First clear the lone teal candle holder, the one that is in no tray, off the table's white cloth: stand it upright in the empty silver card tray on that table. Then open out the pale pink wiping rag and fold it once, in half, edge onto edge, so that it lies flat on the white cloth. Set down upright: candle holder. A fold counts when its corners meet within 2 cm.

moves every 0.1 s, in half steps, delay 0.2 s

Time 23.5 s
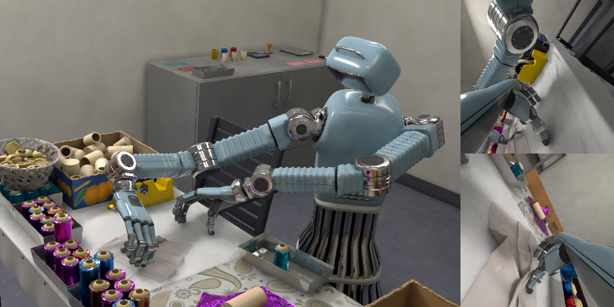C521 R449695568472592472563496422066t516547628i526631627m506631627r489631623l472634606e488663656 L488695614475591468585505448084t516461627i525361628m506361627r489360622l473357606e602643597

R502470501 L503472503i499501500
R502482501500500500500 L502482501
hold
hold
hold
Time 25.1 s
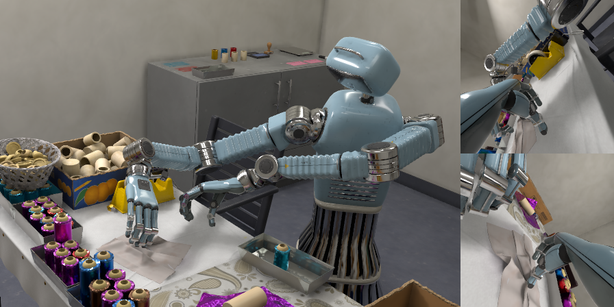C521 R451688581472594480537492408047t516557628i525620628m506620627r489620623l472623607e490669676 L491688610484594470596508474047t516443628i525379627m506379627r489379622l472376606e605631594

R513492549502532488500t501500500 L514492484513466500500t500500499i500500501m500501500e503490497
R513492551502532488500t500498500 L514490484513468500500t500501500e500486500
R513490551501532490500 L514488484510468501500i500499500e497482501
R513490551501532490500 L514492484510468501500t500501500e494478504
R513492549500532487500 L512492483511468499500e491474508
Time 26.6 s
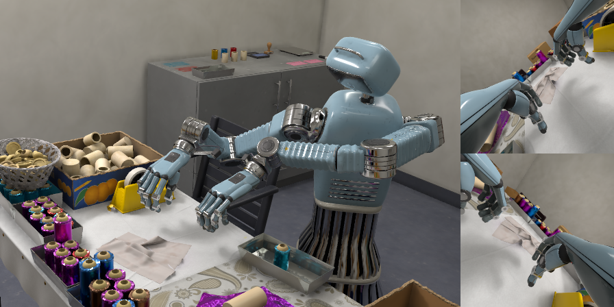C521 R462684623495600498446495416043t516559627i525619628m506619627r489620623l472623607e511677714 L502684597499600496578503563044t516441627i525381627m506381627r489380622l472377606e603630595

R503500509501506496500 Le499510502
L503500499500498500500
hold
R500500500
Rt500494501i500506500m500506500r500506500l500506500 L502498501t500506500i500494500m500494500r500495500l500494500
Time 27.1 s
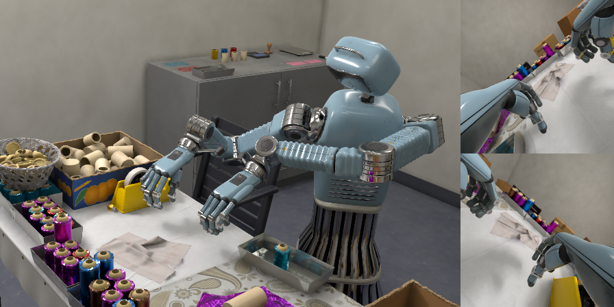C521 R463685627499600499438498421043t516559627i525619628m506619627r489620623l472623607e514677716 L503685596499600499572501570044t516441627i525381627m506381627r489380622l472377606e603633596

R501500496499496502500t500490501i500510500m500510500r500509500l500509500 L504496499498506499500t500518500i500482500m500482500r500483500l500482500
R501498492499490504500t500492500 L509492497496512501500t500519500i500482500m500481500r500482500l500482500e515480486
R501498485498482506500 L519488494494520500500e529464476
R501498479497474508500 L525482489492528499500e542468468
R499498477499468508500 L529480489490532499500e554478465
R499498477499466508500 L531478489489534501500i500499500r500499500e557478466
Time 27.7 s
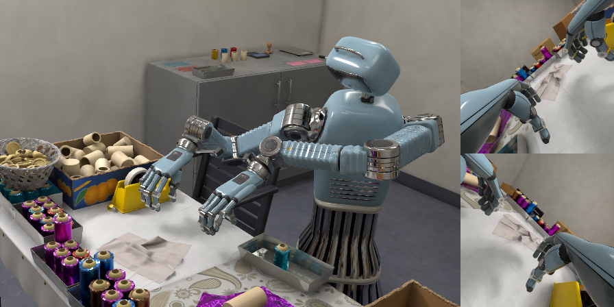C521 R463685625497600498445497417062t516550628i525628628m506628627r489628623l472631607e513677716 L505683595499600496578504563081t516459628i525362628m506362627r489361623l472358606e606629593

R499500477497464509500 L531478489489534501500
R500500475497464509500 L532482487490534499500
R500498475497464509500 L531480489490534499500e557492475
R499498477497464509500 L529480489489536501500
R499500477497464509500 L527484490490536499500
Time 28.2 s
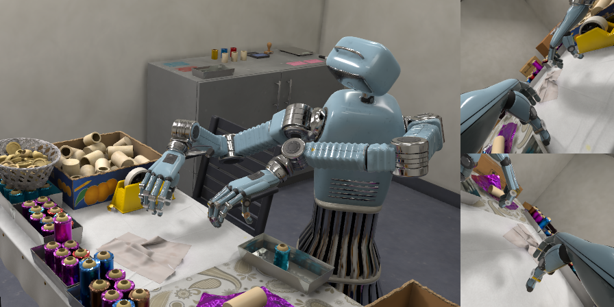C521 R462685618490599494475492403061t516550628i525628628m506629627r489629623l472632607e509675714 L513678591496599486593509535084t516461627i525361628m506361627r489360623l472357606e621623584

R499500477497464509500 L524488491490534499500
R499498477499464510500 L520494496490534499500
R499498477499462510500 L518496496489534501500
R499498477497462509500 L516498497489534501500
R499500478497464509500 L515500499490534499500
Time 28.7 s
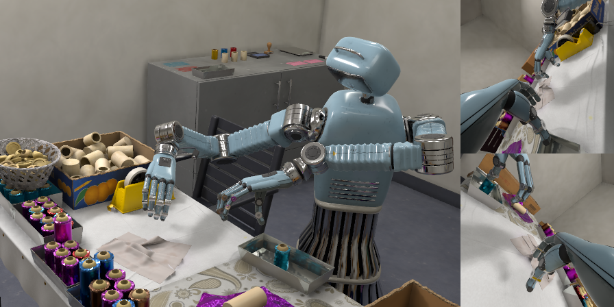C521 R462684611484598487511489401061t516550628i525628628m506629627r489629623l472632607e503673707 L519674588490597478599510500084t516461627i525361628m506361627r489360623l472357606e633618580

R498500480499468508500 L515498499492530499500
R497498482499472508500 L513494494492524499500e498452514
R499498483497472508500 L510496495492524499500e513520492
R498500480497470508500 L512500496490530499500
R499500477499466510500 L518500497490534499500
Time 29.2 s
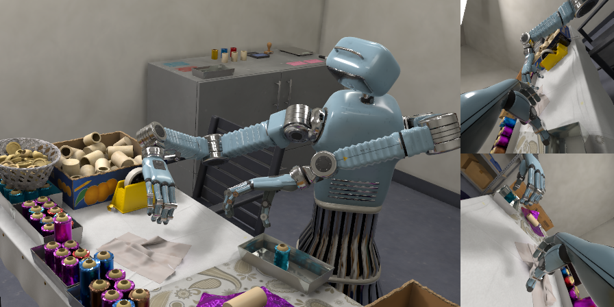C521 R461684605481596480543489411061t516550628i525628628m506629627r489629623l472632607e496670697 L523673587482595473595509470084t516461627i525361628m506361627r489360623l472357606e635605582

R499500477499466510500 L518498497489534501500
R497498476499466508500 L515498499491530501500
R497500476499466508500 L511500497494522500500
R497502476499468510500 L507500498496514499500
R496510473499474508500 L502500501498506499500
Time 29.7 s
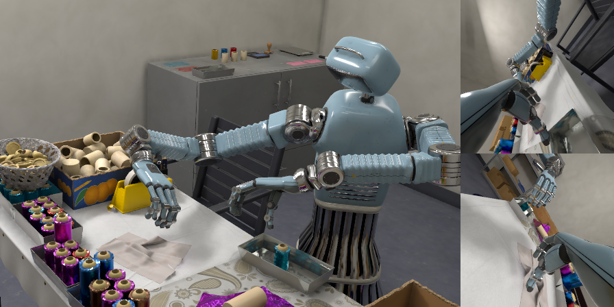C521 R461684598482594471570492429061t516550628i525628628m506629627r489629623l472632607e490665683 L526673586474592470582505444084t516461627i525361628m506361627r489360623l472357606e642625578

R497520470498482506500
R497534470499490504500
R498540474
R499538485
R500530494
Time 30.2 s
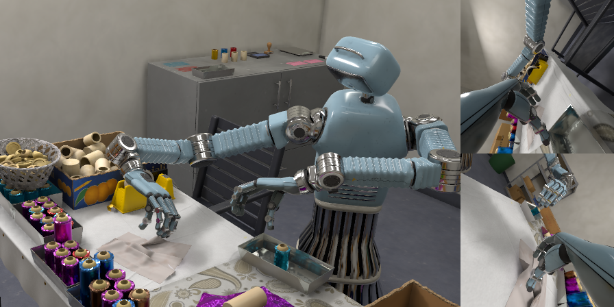C521 R460689590483592466584496446061t516550628i525628628m506629627r489629623l472632607e487661669 L527673586472591470579504439084t516461627i525361628m506361627r489360623l472357606e641628578

R501520498
R502512501 L502498501
hold
L500500500
hold
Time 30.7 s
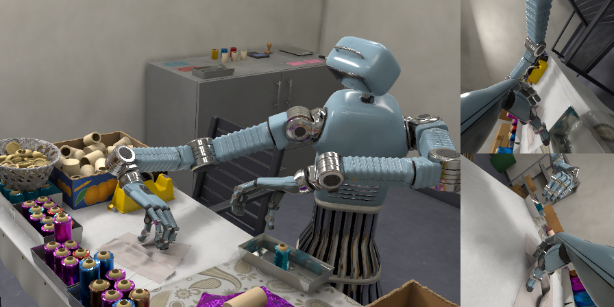C521 R460695588483592466584496446061t516550628i524628627m506629627r489629623l472632607e487663667 L527673586472591470579504439084t516461627i525361628m506361627r489360623l472357606e641628578

Rt500499500i501501501
hold
R501508503t501490500i502509501m500508500r500508500l500508500
R506510506502504501500t501482498i502519500m500514500r500514500l501511501
R515510513502508501500t501481498i502520500r500513500
R523510525504512501500t501486498i501515499l501503500
R532508532502516501500l500504499
